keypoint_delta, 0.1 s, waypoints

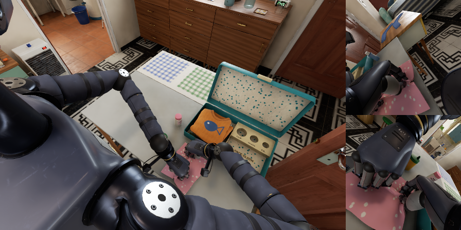R 89 748 277, -3 100 3, -80 -4 59, 0, tips 18 46 120, 22 61 126, 4 59 125, -12 54 122, -28 56 109. L 19 748 186, 0 100 0, -80 0 59, 0, tips 12 -46 121, 21 -56 126, 2 -57 125, -13 -50 122, -27 -52 110. Base. Camera 765, -1 82 58, 100 1 0

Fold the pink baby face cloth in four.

R501500500499500498499500498t498498501i498493498m501498499r500505500l500504500 L500503500499499501499500502t507471483i498522490m502513494r500500500l500500500 B500500500
